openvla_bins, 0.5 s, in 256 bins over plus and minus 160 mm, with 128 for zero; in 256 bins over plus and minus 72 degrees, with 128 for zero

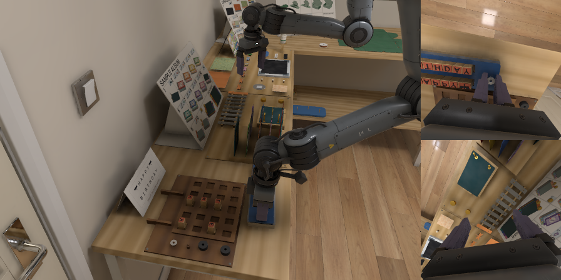R 160 -286 1296, 2 81 58, -83 34 -44, 94. L 144 202 904, 2 81 58, -21 57 -79, 17. Base. Camera 735, -2 -81 -58

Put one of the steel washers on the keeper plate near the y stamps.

128 128 128 128 128 128 255 128 132 131 128 128 128 0 128 128 128
